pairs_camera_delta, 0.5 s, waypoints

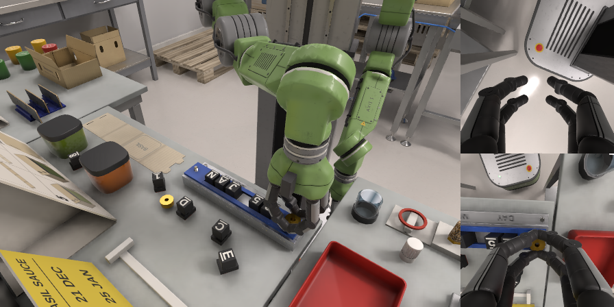R 109 113 514, 3 77 63, 82 35 -46, 0, tips 19 -3 145, 18 4 145, -18 4 145, -18 -4 145. L 324 180 931, 3 77 64, 5 -64 77, 30, tips 18 23 147, 18 -23 146, -18 -23 146, -18 23 146. Base. Camera 1317, -3 -77 -64

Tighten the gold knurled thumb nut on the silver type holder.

R: position x=+0 y=+0 z=+0 rotation rx=+1.6 ry=+47.6 rz=+38.7 thumb thumb_x=-1 thumb_y=+10 thumb_z=-6 index index_x=+0 index_y=-16 index_z=-9 middle middle_x=+0 middle_y=-18 middle_z=-9 ring ring_x=+0 ring_y=+18 ring_z=-9 | L: position x=+0 y=+0 z=+0 rotation rx=+0.0 ry=+0.0 rz=-0.1 grip=+1 thumb thumb_x=+0 thumb_y=+0 thumb_z=+0 index index_x=+0 index_y=+0 index_z=+1 middle middle_x=+0 middle_y=+0 middle_z=+1 ring ring_x=+0 ring_y=+0 ring_z=+1 | base forward=+0 left=+0 turn_left=+0.0
